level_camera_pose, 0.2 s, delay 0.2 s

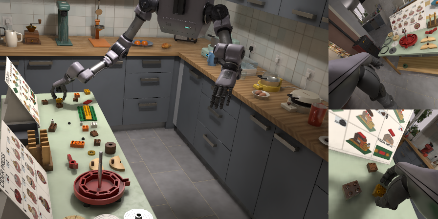R -559 859 1995, 0 100 0, -98 0 22, 41, tips 15 20 124, 23 76 125, 5 76 125, -11 40 66, -27 38 59. L 293 551 1409, 0 100 0, 42 0 91, 96, tips 15 12 123, 26 -105 124, 5 -106 125, -16 -106 122, -40 -102 103. Base. Camera 1730, 4 40 92, 99 -10 0
R360715749500600500402500522041t500500500i500500500m500500500r500500500l500500500 L573638602500600500542500591096t500500500i500500500m500500500r500500500l500500500 B500500500

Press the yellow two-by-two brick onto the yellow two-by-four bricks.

R360717749500600500402500522044t500497500i500500501m500501500r500500501
